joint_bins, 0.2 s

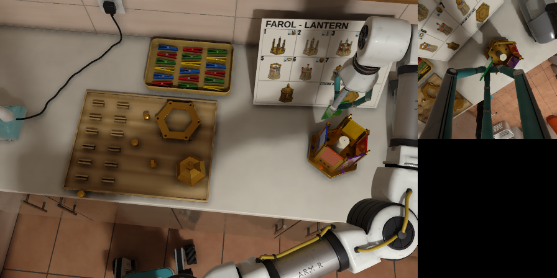R joints 82 83 -62 67 -102 107 -25, 436 -671 1159, -1 -4 -100, -99 -12 1, 0, tips 0 -9 199, 5 2 198, -4 2 199. Torso joints 464. Base. Camera 63 -264 2041, 36 -6 -93, -16 -99 0

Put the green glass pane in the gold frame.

126 126 128 117 124 123 119 9 128 128 128 128 128 128 128 128 128 128 128 128 128
